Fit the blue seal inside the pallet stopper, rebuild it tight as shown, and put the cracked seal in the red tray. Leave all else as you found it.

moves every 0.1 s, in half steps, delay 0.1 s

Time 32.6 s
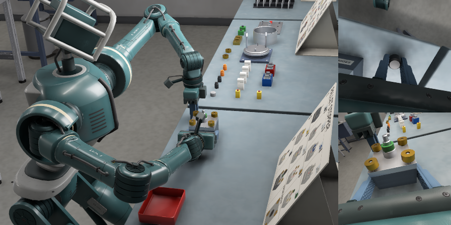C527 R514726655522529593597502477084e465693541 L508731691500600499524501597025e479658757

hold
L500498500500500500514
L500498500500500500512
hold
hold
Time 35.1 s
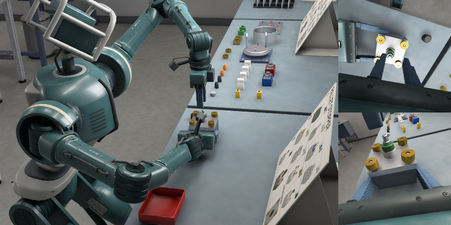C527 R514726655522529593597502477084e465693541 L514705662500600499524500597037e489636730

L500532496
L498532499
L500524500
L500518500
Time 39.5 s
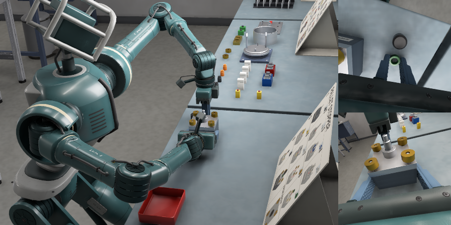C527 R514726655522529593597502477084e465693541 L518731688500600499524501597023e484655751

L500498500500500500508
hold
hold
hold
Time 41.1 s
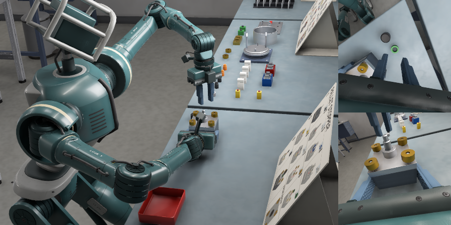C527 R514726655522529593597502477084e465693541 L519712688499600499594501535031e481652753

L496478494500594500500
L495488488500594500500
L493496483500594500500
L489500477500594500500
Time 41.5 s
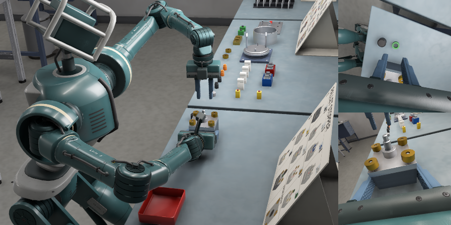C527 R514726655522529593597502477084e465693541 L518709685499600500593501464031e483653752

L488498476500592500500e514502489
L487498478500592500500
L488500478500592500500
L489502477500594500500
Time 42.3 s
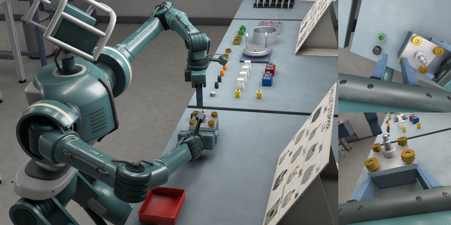C527 R514726655522529593597502477084e465693541 L513709674500600502478502402031e488652746

L488498478500592500500
L488502478499592502500
L490508479499586502500
L494516486498556499500
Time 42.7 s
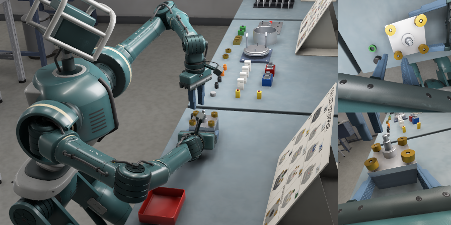C527 R514726655522529593597502477084e465693541 L510710669500600501421501439031e491652743

L496522494498526499500
L498524499
L500524500
L500518500e499494497
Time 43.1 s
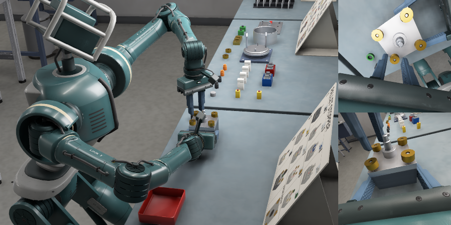C527 R514726655522529593597502477084e465693541 L509715668501600501414501448031e492653742

L498514499
hold
hold
hold
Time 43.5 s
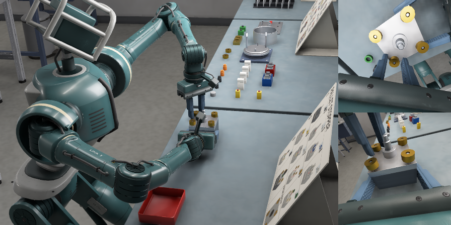C527 R514726655522529593597502477084e465693541 L509717668501600500414501448031e492652742

L500500500500500500469
hold
hold
hold
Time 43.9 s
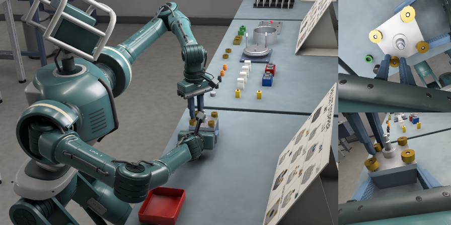C527 R514726655522529593597502477084e465693541 L509717668501600500414501448021e492652742

hold
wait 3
L500500500500490500500
L500500500500478500500
L500500500500468500500
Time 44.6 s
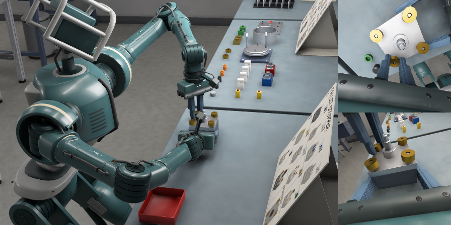C527 R514726655522529593597502477084e465693541 L509717668501600501419501442020e492652742

L500500500500458500500
L500500500500446500500
L500500500500434500500
L498500499500424500500
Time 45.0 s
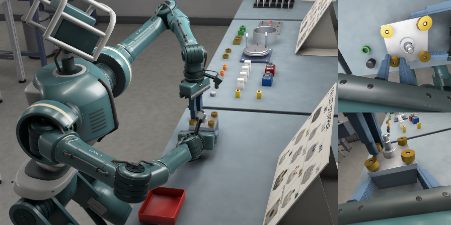C527 R514726655522529593597502477084e465693541 L510717668500600501449501414020e491650741

L498500499500414500500
L498500499500410500500
L500500500500410500500
L501500498500408500500e496488494
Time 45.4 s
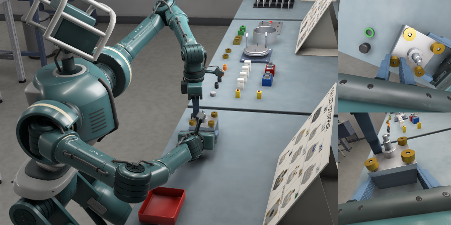C527 R514726655521529593597502477084e465693541 L510717669500600501513501401020e489646740

L501500498500414500500
L501500498500448500500
hold
hold
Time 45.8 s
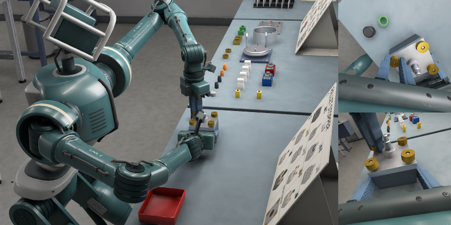C527 R514726655522529593597502477084e465693541 L510717669500600501552501415020e489644740

hold
L501500498500480500500
L501500498500454500500
L501500498500428500500
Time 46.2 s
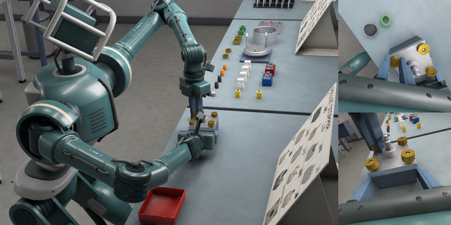C527 R514726655522529593597502477084e465693541 L510717669499600501566501425020e488643739

L502500496500408500500
L502500496500400500500
L502500496498398499500
L502500496498398499500e494488495
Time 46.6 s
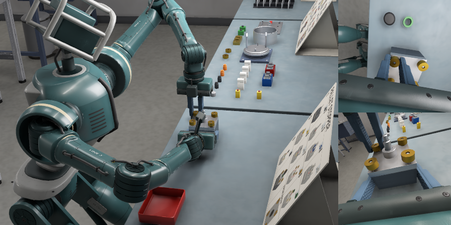C527 R514726655522529593597502477084e464693541 L510717670499600500599501489020e486638737

L502500496498396499500e500502500
L502500496498396499500e500500500
L502500496498398499500e502502501
L504500497498398499500e500500500
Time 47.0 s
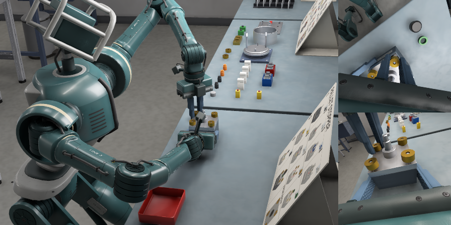C527 R514726655522529593597502477084e465693541 L509717670499600500578501563020e486638737

L504500497498398499500e502502501
L504500497499396497500e500502500
L504500497501398498500e502504501
L503500499500400500500
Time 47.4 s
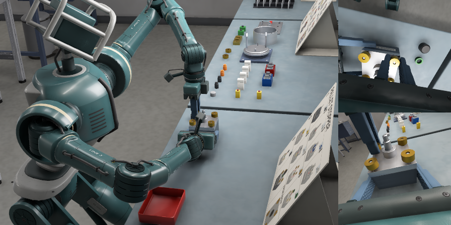C527 R514726655522529593597502476084e465693541 L508717670500600499511501599020e486638737

L503500499498398499500e500498500
L503500499501396498500e500498500
L502500501501396498500e502504501
L502498501501398498500
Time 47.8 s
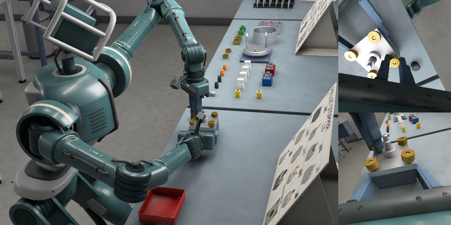C527 R514726655522529593597502476084e465693541 L508717669501600499437501578020e486638736

L502498501500402500500e492484494
L502496501500418500500
L500494500500442500500
L500494500501470498500
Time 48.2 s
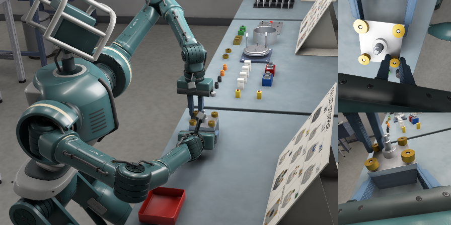C527 R514726655522529593597502476084e465693541 L508717669501600500404501528020e484634735

hold
hold
L502498501500500500515
L501500503500500500508
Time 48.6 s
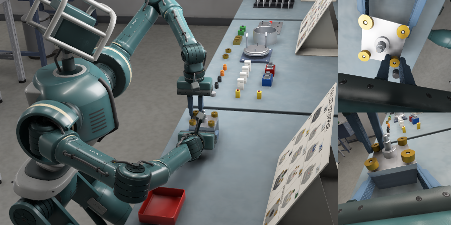C527 R514726655522529593597502477084e465693541 L508717669501600500403501524020e484634734

hold
L500502500500504500500
L498502499500520500500
L500500500500542500500
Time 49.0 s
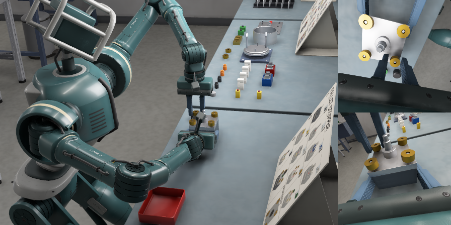C527 R514726655522529593597502477084e465693541 L509717669501600500405501530028e484634735

L500500500500568500500
L500500500500588500500e513526513
L498500499500596500500
L500502500500598500500
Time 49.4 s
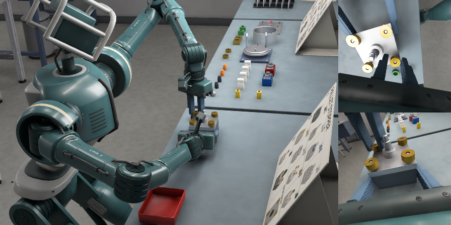C527 R514726655522529593597502477084e465693541 L508717669501600499440501580028e486639737

L500502500500598500500
L500500500500598500500e511524510
L498500499500596500500
L500500500500596500500
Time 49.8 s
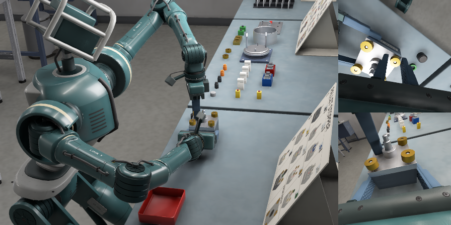C527 R514726655522529593597502477084e465693541 L509717670500600499510501599028e489644739

L500498500501598498500
L500500500500598500500e508520506
L500500500500598500500
L500500500500596500500
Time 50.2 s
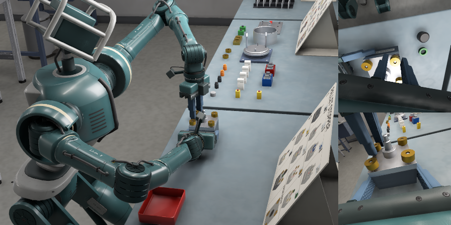C527 R514726655522529593597502477084e465693541 L510717670499600499575501566028e490647741

L500498500500598500500e508518506
L500500500500598500500
L500502500500598500500
L500500500500596500500e499496497
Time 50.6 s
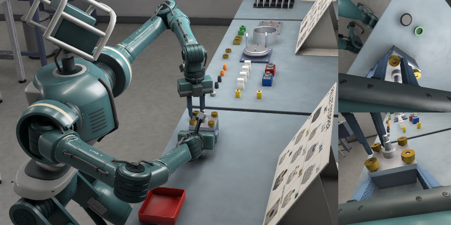C527 R514726655522529593597502477084e465693541 L510717670499600500600501497028e491651742

L500500500500596500500
L498500499500598500500
L500500500500598500500e498498499
L500500500500596500500
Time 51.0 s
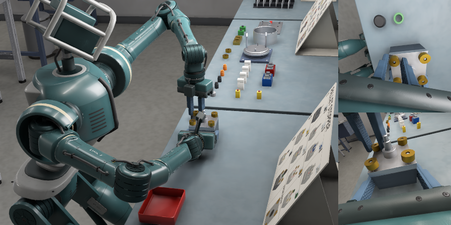C527 R514726655522529593597502477084e465693541 L510717669499600500572501430028e491650741

L500498500501598498500
L500500500500598500500e500500500
L500500500500598500500
L500500500500598500500
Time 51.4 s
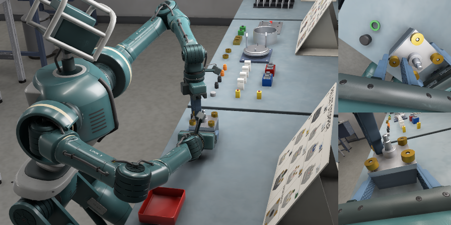C527 R514726655522529593597502477084e465693541 L510717669500600501505501400028e491651741

L500500500500598500500e499500502
L500500500500594500500e496490498
L500498500500576500500
L500498500500554500500
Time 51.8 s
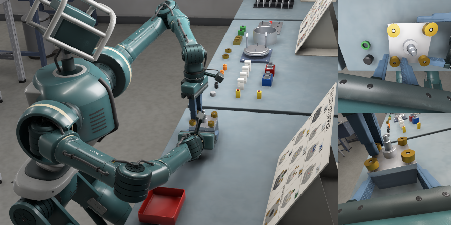C527 R514726655522529593597502477084e465693541 L510717668500600501441501419028e491650741

L500500500500530500500
L500500500500510500472
hold
hold
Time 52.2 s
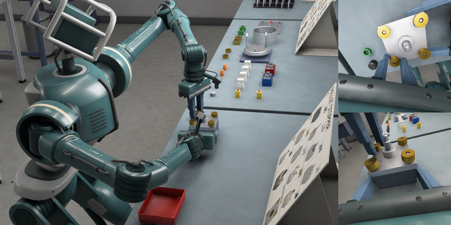C527 R514726655522529593597502477084e465693541 L509717668500600501431501428021e491650741

hold
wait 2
L500500500500478500500
L501500498500452500500
L501500498500428500500
